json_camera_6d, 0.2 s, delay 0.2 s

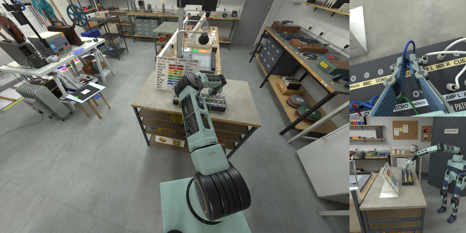R 316 -199 1006, 12 8 99, 98 16 -13, 10. Base. Camera 1593, 0 -65 -76
{"arm": {"position": [0.316, -0.199, 1.006], "rotation": [0.168, -0.984, 0.055, 0.978, 0.159, -0.134], "gripper": 0.010}, "base": [0.000, 0.000, 0.000]}

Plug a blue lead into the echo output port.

{"arm": {"position": [0.315, -0.197, 1.009], "rotation": [0.172, -0.983, 0.062, 0.978, 0.163, -0.130], "gripper": 0.000}, "base": [0.000, 0.000, 0.000]}
